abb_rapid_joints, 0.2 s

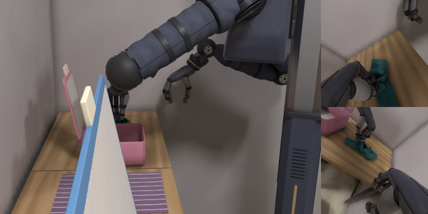R joints -19 24 -11 137 15 -75 6, 349 -179 84, 0 -1 -100, 94 35 -1, 38, tips 15 20 124, 21 73 125, 4 73 125, -12 74 121, -28 76 109. L joints 52 35 -81 102 44 -48 22, 483 35 62, 0 0 -100, -64 77 0, 0, tips 14 -40 126, 19 -53 126, 5 -51 126, -12 -47 122, -28 -49 110. Torso joints 738. Base. Camera -138 1306 510, 34 -90 -28, -94 -35 1
T_ROB_R: MoveAbsJ [-19.1,24.0,-11.4,136.9,15.5,-74.6,5.8], vmax, fine, tool0;
T_ROB_R: g_MoveTo 37.9;
T_ROB_R: Set_thumb [14.9,20.3,124.4];
T_ROB_R: Set_index [20.8,73.4,125.1];
T_ROB_R: Set_middle [3.9,73.0,125.3];
T_ROB_R: Set_ring [-12.3,73.7,121.5];
T_ROB_R: Set_little [-27.8,75.8,108.9];
T_ROB_L: MoveAbsJ [51.7,35.3,-81.5,102.3,43.7,-47.8,21.9], vmax, fine, tool0;
T_ROB_L: g_MoveTo 0.0;
T_ROB_L: Set_thumb [14.1,-39.5,125.5];
T_ROB_L: Set_index [19.3,-53.2,126.3];
T_ROB_L: Set_middle [4.8,-51.0,126.1];
T_ROB_L: Set_ring [-12.4,-46.9,121.9];
T_ROB_L: Set_little [-27.9,-48.9,109.7];
Set_torso [738.1];
Set_base [0.0,0.0,0.0];

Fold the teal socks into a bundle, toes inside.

T_ROB_R: g_MoveTo 38.1;
T_ROB_R: Set_middle [3.8,73.6,125.2];
T_ROB_R: Set_ring [-12.3,73.7,121.4];
T_ROB_R: Set_little [-27.7,75.9,108.9];
T_ROB_L: MoveAbsJ [52.3,35.1,-81.5,102.0,44.7,-47.8,21.1], vmax, fine, tool0;
T_ROB_L: Set_thumb [18.5,-70.1,111.6];
T_ROB_L: Set_index [19.5,-35.3,119.5];
T_ROB_L: Set_middle [5.0,-42.1,121.1];
T_ROB_L: Set_ring [-12.5,-46.9,121.9];
T_ROB_L: Set_little [-27.8,-48.8,109.7];
Set_base [0.1,0.0,0.0];
